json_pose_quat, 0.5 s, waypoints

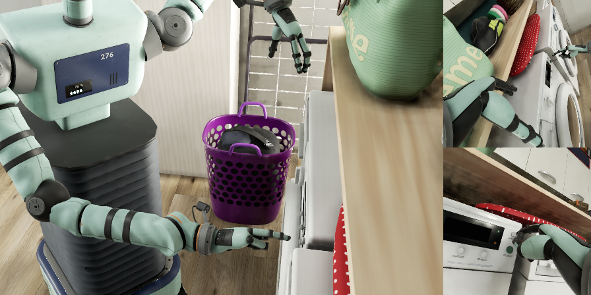R 678 113 772, 43 75 -50, 70 6 71, 0, tips 28 65 79, 24 92 102, 4 34 54. L 450 336 1036, 0 0 -100, -100 0 0, 81, tips 13 10 103, 18 -89 104, 3 -90 105. Camera 1178 -382 1491, -66 49 -56, 59 81 0
{"right": {"position": [0.678, 0.113, 0.772], "rotation": [0.023, -0.466, -0.729, -0.502], "gripper": 0.000, "thumb": [0.028, 0.065, 0.079], "index": [0.024, 0.092, 0.102], "middle": [0.004, 0.034, 0.054]}, "left": {"position": [0.450, 0.336, 1.036], "rotation": [0.001, 0.708, -0.706, 0.000], "gripper": 0.081, "thumb": [0.013, 0.010, 0.103], "index": [0.018, -0.089, 0.104], "middle": [0.003, -0.090, 0.105]}}

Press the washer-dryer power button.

{"right": {"position": [0.699, 0.129, 0.771], "rotation": [0.023, -0.467, -0.729, -0.501], "thumb": [0.028, 0.066, 0.079]}, "left": {"position": [0.450, 0.336, 1.037]}}
